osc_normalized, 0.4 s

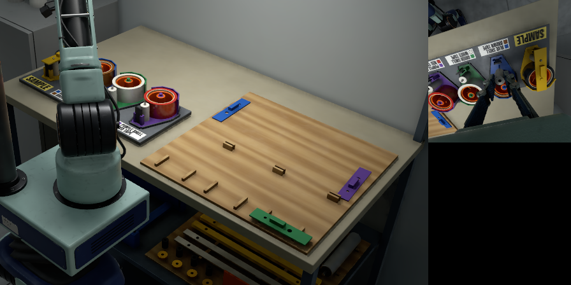R 434 475 130, 9 0 -100, 0 100 0, 24. Base. Camera -630 -768 954, 67 47 -57, 61 -79 7

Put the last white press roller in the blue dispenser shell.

[-0.005, -0.002, -0.051, 0.000, 0.000, 0.000, 1.00, 0.000, 0.000, 0.000]
